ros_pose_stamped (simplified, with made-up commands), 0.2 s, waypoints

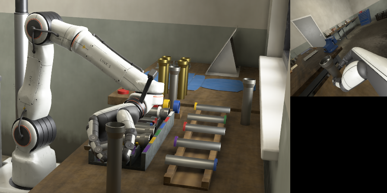R 449 -382 86, 37 -80 -47, -91 -42 0, 14, tips 21 41 176, 22 91 178, 9 62 96, -14 57 85, -30 57 77. Camera 750 -1450 495, -20 95 -23, 97 22 5
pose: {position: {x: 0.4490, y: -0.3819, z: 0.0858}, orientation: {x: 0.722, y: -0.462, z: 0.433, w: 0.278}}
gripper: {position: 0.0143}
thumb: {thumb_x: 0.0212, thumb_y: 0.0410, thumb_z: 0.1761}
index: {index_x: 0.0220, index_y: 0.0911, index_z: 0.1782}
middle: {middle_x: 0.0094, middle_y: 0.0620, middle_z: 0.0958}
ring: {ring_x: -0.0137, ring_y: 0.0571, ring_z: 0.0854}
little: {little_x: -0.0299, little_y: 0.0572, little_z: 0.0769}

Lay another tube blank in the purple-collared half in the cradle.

pose: {position: {x: 0.4490, y: -0.3818, z: 0.0861}, orientation: {x: 0.722, y: -0.462, z: 0.434, w: 0.279}}
gripper: {position: 0.0002}
thumb: {thumb_x: 0.0232, thumb_y: 0.0621, thumb_z: 0.1699}
index: {index_x: 0.0255, index_y: 0.0687, index_z: 0.1716}
middle: {middle_x: 0.0094, middle_y: 0.0620, middle_z: 0.0918}
ring: {ring_x: -0.0137, ring_y: 0.0582, ring_z: 0.0814}
little: {little_x: -0.0300, little_y: 0.0582, little_z: 0.0739}
